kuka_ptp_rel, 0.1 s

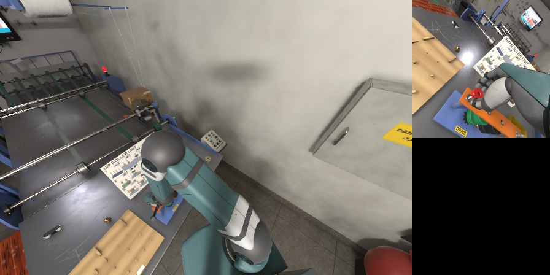R joints -42 42 130 -28 0, 390 318 194, 0 0 -100, 74 67 0, 23, tips 16 26 125, 24 64 126, 6 64 125. Torso joints 936. Base. Camera 18 146 993, 68 -24 -69, -33 -94 0

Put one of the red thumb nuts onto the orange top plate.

PTP_REL {A1 0.04, A2 0.47, A3 -0.30, A4 -0.16, A5 -0.03}
GRIP(8.4)
